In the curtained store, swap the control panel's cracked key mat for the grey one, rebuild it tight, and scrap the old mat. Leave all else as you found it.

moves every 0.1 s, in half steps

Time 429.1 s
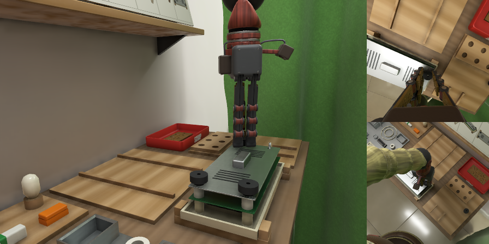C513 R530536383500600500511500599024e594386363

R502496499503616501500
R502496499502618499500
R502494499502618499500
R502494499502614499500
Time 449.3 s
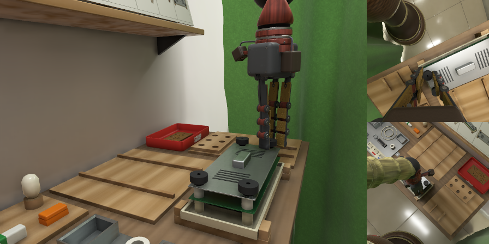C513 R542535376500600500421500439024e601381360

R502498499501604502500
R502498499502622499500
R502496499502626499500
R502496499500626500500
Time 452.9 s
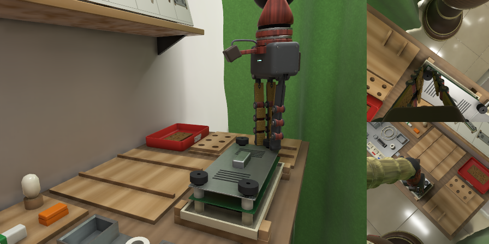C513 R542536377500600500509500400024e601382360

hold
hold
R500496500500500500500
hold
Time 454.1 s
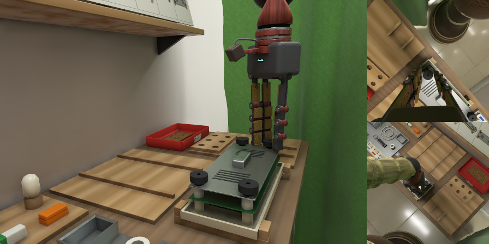C513 R542535377500600500549500413033e601382360

R504496500500374500500
R502498499500374500500
R502498499500374500500
R502498499498374501500
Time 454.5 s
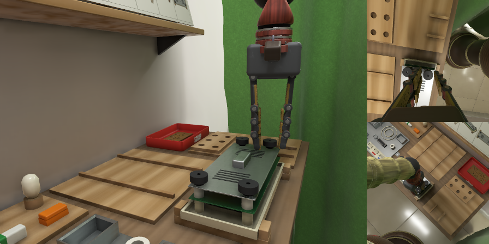C513 R542536377500600500599500484033e601382360

R503496501497372499500
R503496501499372498500
R502496499500374500500
R503498498498374501500
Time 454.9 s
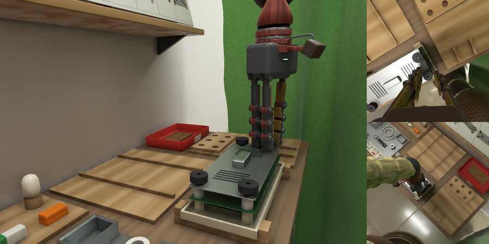C513 R542535377500600500574500567033e601382360

R503496498498374501500
R502496499500374500500
R502496499500374500500
R502498499500372500500
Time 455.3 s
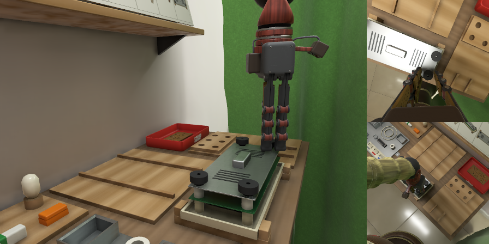C513 R542535377500600500494500600033e601381360

R503498501498372501500
R502496499498374501500
R502496499500374500500
R502496499500374500500
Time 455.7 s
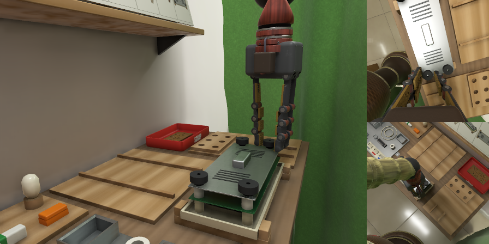C513 R542535377500600500418500557033e601381360

R502498499500374500500
R502496499498374501500
R502496499498372501500
R503496501500374500500
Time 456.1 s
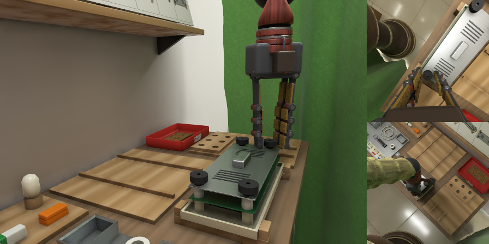C513 R542535377500600500404500471033e601381360

R502498499500382500500
R502498499500424500500
R502496499500468500500
hold
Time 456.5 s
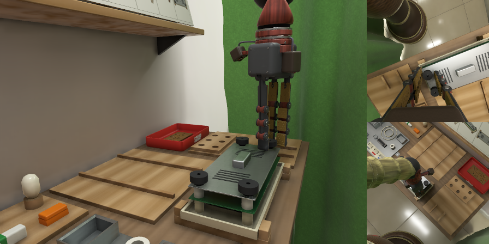C513 R542535377500600500427500432033e601381360

hold
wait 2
R502498499500502500489
R502498499500504500500
R502496499500514500500
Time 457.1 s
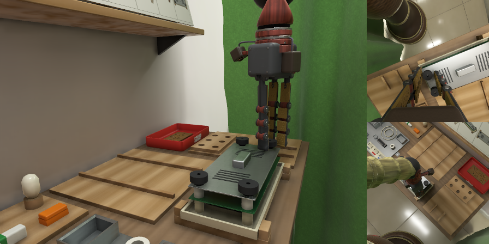C513 R542536377500600500426500433033e601381360

R503496498500528500500
R504496500500566500500
R503498501501602502500
R503496501503622501500
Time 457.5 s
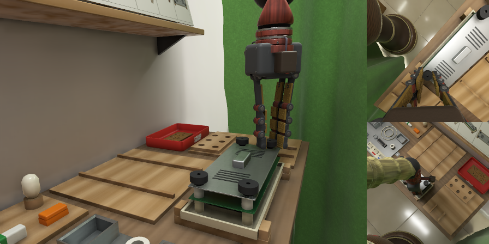C513 R542535376500600500405500470025e601381360

R503496501502626499500
R503496501500628500500
R504496500500628500500
R504496500502626499500
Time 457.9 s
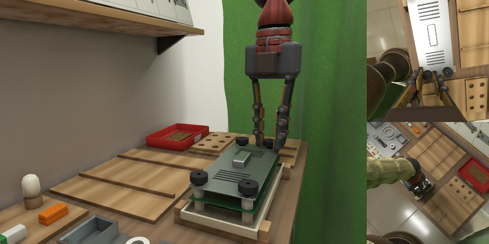C513 R542536377500600500424500565024e601381360

R503496498502626499500
R503496498502626499500
R503496498500628500500
R503496498500628500500
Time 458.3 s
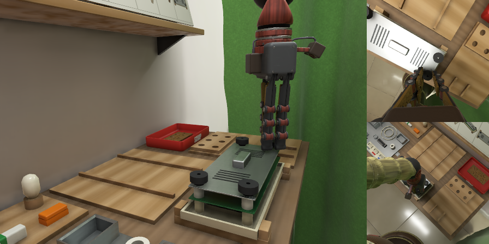C513 R542536377500600500503500600024e601381360

R503496498502626499500
R503496498502626499500
R502496496502622499500
R502496496501594502500
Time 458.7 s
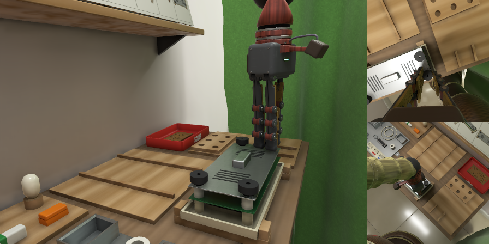C513 R542536377500600500578500562024e601381360

R501496497501562502500
R501496497500546500500
R501496497500542500500
R501496497500542500500
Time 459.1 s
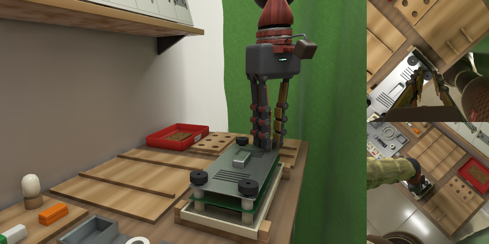C513 R542536377500600500594500533024e601381360

R501496497500546500500
R501496497500574500500
R501496497503606501500
R501496497503624501500
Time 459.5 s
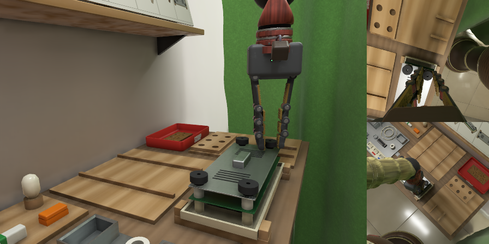C513 R542536377500600501597500474024e601381360

R501496497500626500500
R500496500500626500500
R500496500501626502500
R500496500503626501500
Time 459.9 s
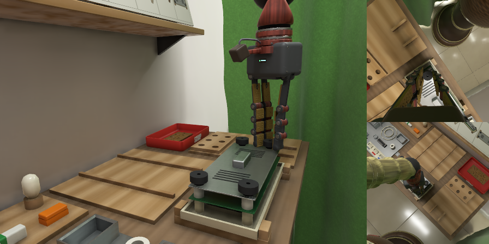C513 R542536377500600500541500409024e601382360

R500496500503620501500
R500496500501578502500
hold
R502496499500504500500
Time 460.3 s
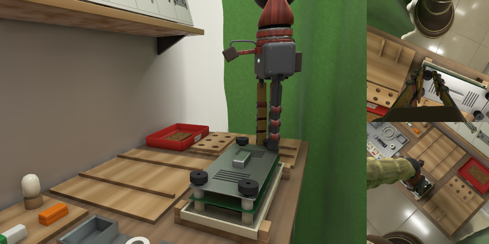C513 R542536376500600500496500400024e601382360

hold
hold
R503496501501498502508
R503496501501496502500
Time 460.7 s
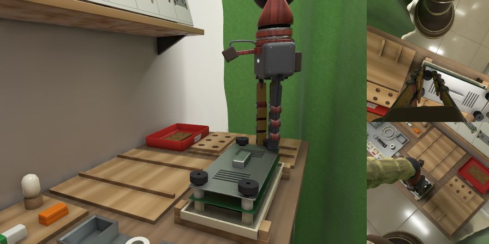C513 R542536376500600500496500400024e601382360

R503496501500488500500
R503496501500472500500
R502496499500434500500
R502496499498396501500
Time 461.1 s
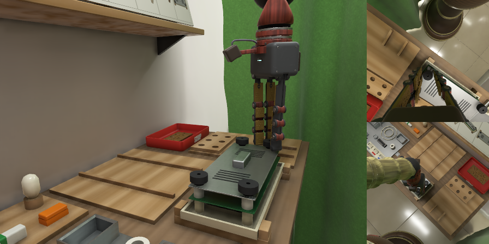C513 R542536377500600500529500404033e601381360

R502496499498378501500
R502498499498374501500
R503498498500374500500
R502498499500374500500
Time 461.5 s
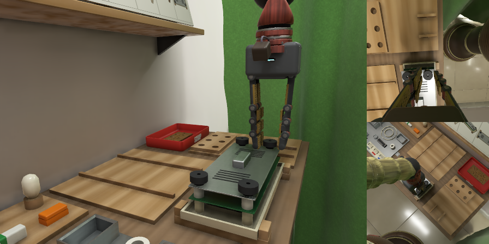C513 R542536377500600500593500462033e601381360

R502496499500374500500
R503496501498372501500
R503496501497372499500
R503498501499374498500
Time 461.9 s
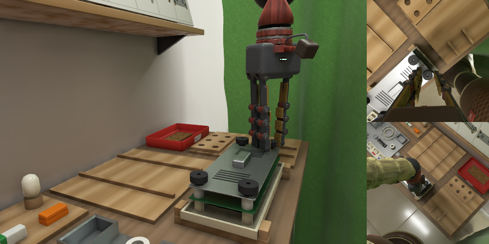C513 R542535377500600500587500549033e601381360

R502498499500374500500
R503498498498374501500
R503496498498374501500
R502496499498374501500
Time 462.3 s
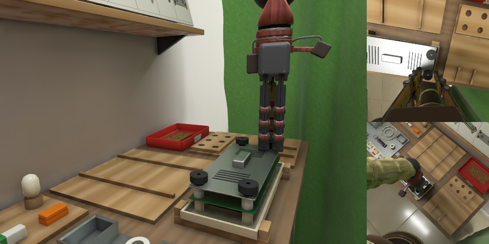C513 R542536377500600500516500599033e601381360

R502496499500372500500
R502496499500372500500
R502496499500374500500
R502498499498374501500
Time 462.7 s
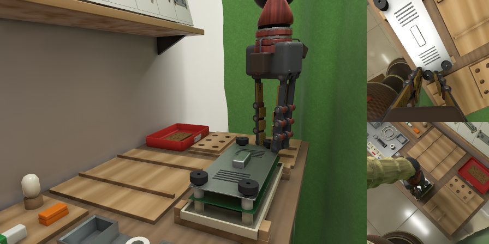C513 R542536377500600500433500574033e601381360

R502498499498374501500
R502496499498374501500
R502496499500374500500
R502496499500374500500
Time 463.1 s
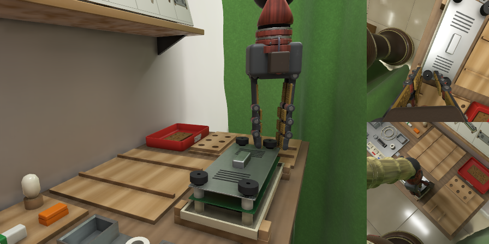C513 R542536377500600500400500493033e601381360

R502498499498372501500
R503496501498382501500
R503496501500424500500
R503496498500468500500
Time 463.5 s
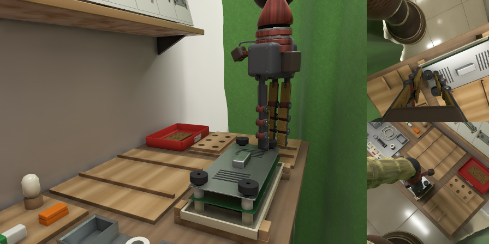C513 R542536377500600500426500432033e601381360

hold
hold
R502498499500502500489
R503498501500506500500
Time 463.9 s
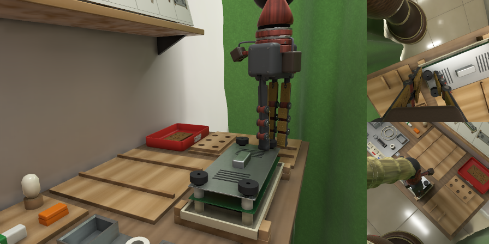C513 R542536376500600500427500432033e601382360

R502496499500514500500
R502496499501528502500
R502496499501566502500
R502498499500602500500
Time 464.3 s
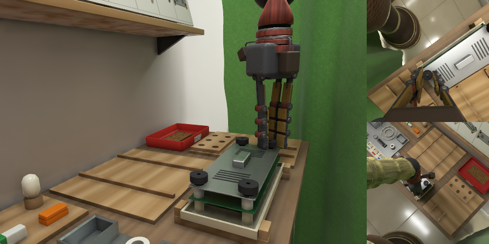C513 R542536377500600500408500460025e601381360

R503496501502622499500
R503496501502626499500
R503496498502628499500
R503496498500628500500
